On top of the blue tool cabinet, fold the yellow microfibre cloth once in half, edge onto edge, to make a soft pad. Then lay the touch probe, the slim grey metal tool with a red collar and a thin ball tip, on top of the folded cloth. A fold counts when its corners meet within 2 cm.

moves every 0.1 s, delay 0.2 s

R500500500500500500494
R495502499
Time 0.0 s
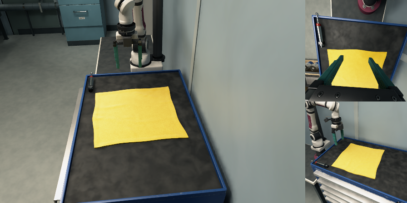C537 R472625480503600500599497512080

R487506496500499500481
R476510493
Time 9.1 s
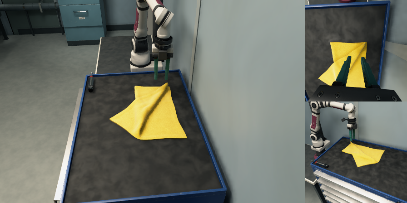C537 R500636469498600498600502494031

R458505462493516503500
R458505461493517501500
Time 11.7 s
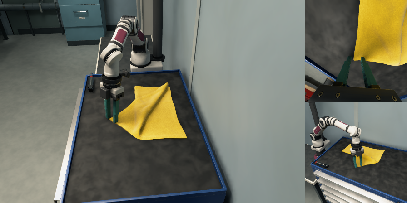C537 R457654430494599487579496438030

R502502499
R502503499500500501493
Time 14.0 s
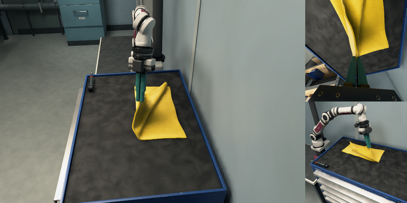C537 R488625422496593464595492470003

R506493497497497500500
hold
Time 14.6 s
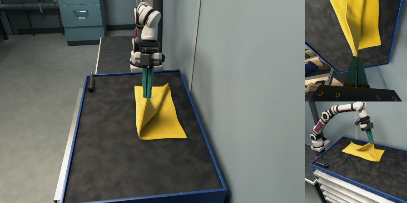C537 R491621421498591459597491476003

hold
R509504496499497501500
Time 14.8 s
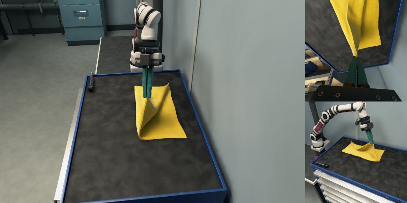C537 R491621421498591459597491476003

R520509492497494501500
R531513489495491501500
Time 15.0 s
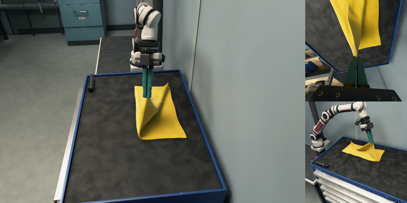C537 R493622420498591458597491477003

R539516486494488502500
R541521484493486502500
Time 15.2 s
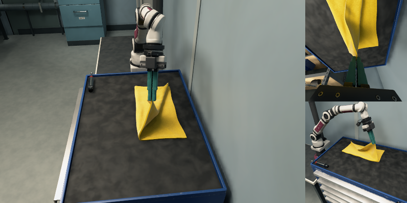C537 R499625418500590455598492484003

R538525485494484502500
R532528486495484503500
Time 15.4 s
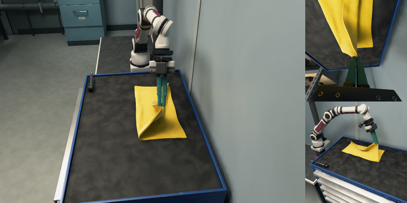C537 R506628416502588453599493491003

R525530487496485503500
R518532488497489502500
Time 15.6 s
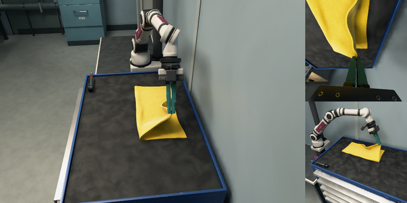C537 R513634413506586450600495503003

R513531488498493501500
R509527490
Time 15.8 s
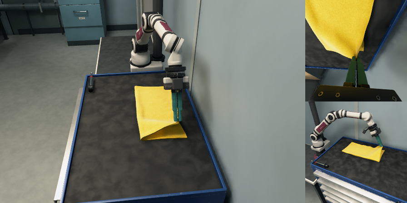C537 R518640410509585449599497513003

R506522493
R504513496
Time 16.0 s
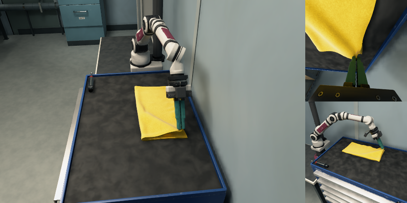C537 R521648407510585448599498517003

hold
hold
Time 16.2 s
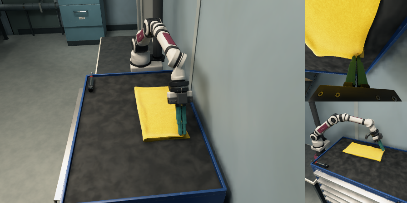C537 R522651406510585448599498517003

hold
R500500500500500500523
hold
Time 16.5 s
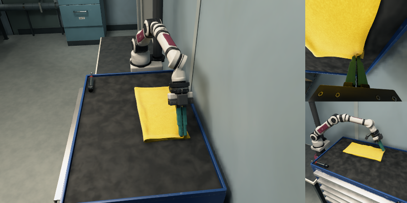C537 R522651406510585448599498517003

hold
hold
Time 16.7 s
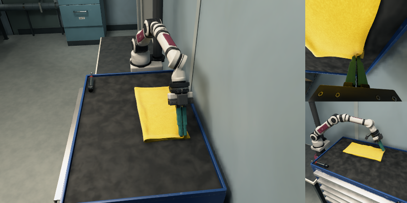C537 R522651406510585448599498517017

hold
R506499501
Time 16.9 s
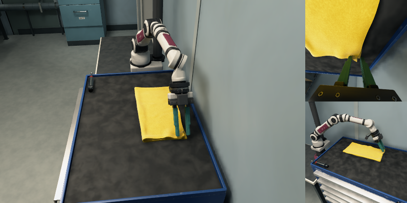C537 R522651406510585448599498517026

R515498502
R516490502500500497500
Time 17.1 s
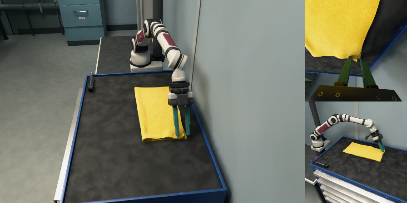C537 R523651406510585448599498517026

R511478502499500494505
R501469506499499492500
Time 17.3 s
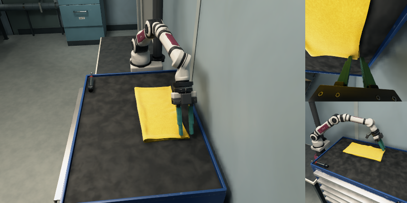C537 R527650407512585448599497517026

R489465512500499491507
R475473520503500496500
